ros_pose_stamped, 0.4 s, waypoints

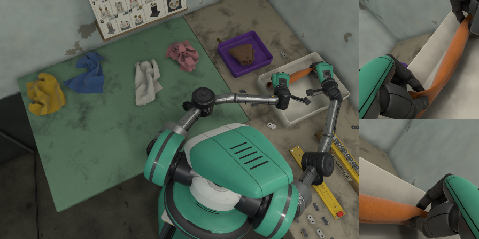R 826 -216 870, 53 29 -80, 70 38 61, 0, tips 14 38 125, 16 55 125, 6 44 67, -10 42 59, -22 40 54. L 677 -98 872, 35 7 -93, -91 -20 -36, 0, tips 16 -38 124, 17 -54 125, 7 -45 63, -10 -43 56, -22 -41 51. Base. Camera -139 40 2042, 35 17 -92, 43 -90 0
right_pose: {position: {x: 0.8265, y: -0.2157, z: 0.8700}, orientation: {x: 0.484, y: 0.815, z: 0.276, w: 0.161}}
right_gripper: {position: 0.0000}
right_thumb: {thumb_x: 0.0142, thumb_y: 0.0383, thumb_z: 0.1247}
right_index: {index_x: 0.0161, index_y: 0.0552, index_z: 0.1254}
right_middle: {middle_x: 0.0060, middle_y: 0.0444, middle_z: 0.0671}
right_ring: {ring_x: -0.0098, ring_y: 0.0419, ring_z: 0.0591}
right_little: {little_x: -0.0219, little_y: 0.0402, little_z: 0.0536}
left_pose: {position: {x: 0.6768, y: -0.0978, z: 0.8724}, orientation: {x: -0.766, y: 0.617, z: -0.116, w: 0.140}}
left_gripper: {position: 0.0000}
left_thumb: {thumb_x: 0.0164, thumb_y: -0.0382, thumb_z: 0.1236}
left_index: {index_x: 0.0165, index_y: -0.0543, index_z: 0.1249}
left_middle: {middle_x: 0.0066, middle_y: -0.0449, middle_z: 0.0628}
left_ring: {ring_x: -0.0102, ring_y: -0.0433, ring_z: 0.0563}
left_little: {little_x: -0.0222, little_y: -0.0414, little_z: 0.0510}
base: {forward: 0.0000, left: 0.0000, turn_left: 0.000}

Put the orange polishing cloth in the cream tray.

right_pose: {position: {x: 0.8215, y: -0.2259, z: 0.8592}, orientation: {x: 0.471, y: 0.818, z: 0.287, w: 0.165}}
right_thumb: {thumb_x: 0.0153, thumb_y: 0.0453, thumb_z: 0.1227}
right_index: {index_x: 0.0167, index_y: 0.0495, index_z: 0.1235}
right_middle: {middle_x: 0.0059, middle_y: 0.0444, middle_z: 0.0663}
right_ring: {ring_x: -0.0099, ring_y: 0.0418, ring_z: 0.0591}
right_little: {little_x: -0.0216, little_y: 0.0402, little_z: 0.0537}
left_pose: {position: {x: 0.6717, y: -0.1081, z: 0.8613}, orientation: {x: -0.768, y: 0.611, z: -0.120, w: 0.151}}
left_gripper: {position: 0.0002}
left_thumb: {thumb_x: 0.0162, thumb_y: -0.0472, thumb_z: 0.1205}
left_index: {index_x: 0.0183, index_y: -0.0447, index_z: 0.1209}
left_middle: {middle_x: 0.0066, middle_y: -0.0450, middle_z: 0.0628}
left_ring: {ring_x: -0.0103, ring_y: -0.0434, ring_z: 0.0561}
left_little: {little_x: -0.0210, little_y: -0.0414, little_z: 0.0513}
